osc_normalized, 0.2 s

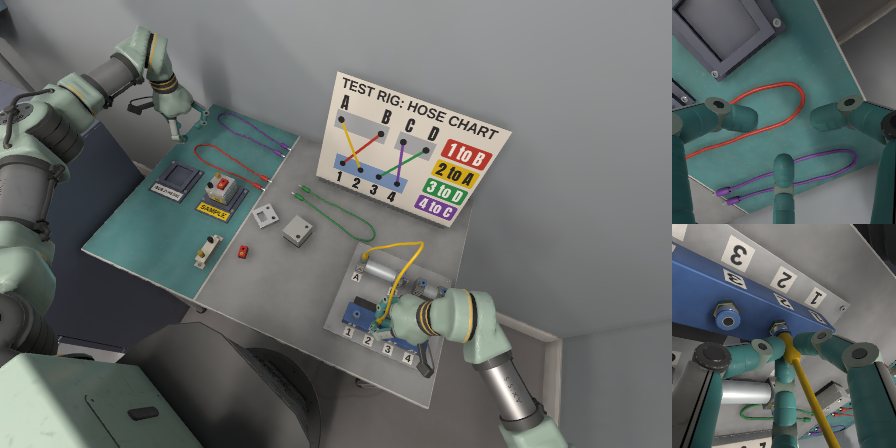R 445 -103 81, -14 35 -93, -34 86 38, 7, tips 0 -8 143, 13 10 145, -9 6 145. L 481 627 91, 0 -1 -100, -23 97 -1, 44, tips 0 30 132, 26 -15 132, -26 -15 132. Base. Camera 244 -63 765, 40 25 -88, 66 -75 9

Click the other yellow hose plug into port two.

[-0.001, -0.001, 0.033, 0.000, 0.000, 0.000, 1.00, 0.000, 0.000, 0.000, 0.007, 0.005, 0.003, -0.007, 0.005, 0.008, 0.000, 0.000, 0.000, 0.000, 0.000, 0.000, 0.38, 0.000, 0.000, 0.000, 0.000, 0.000, 0.000, 0.000, 0.000, 0.000, 0.000, 0.000, 0.000]
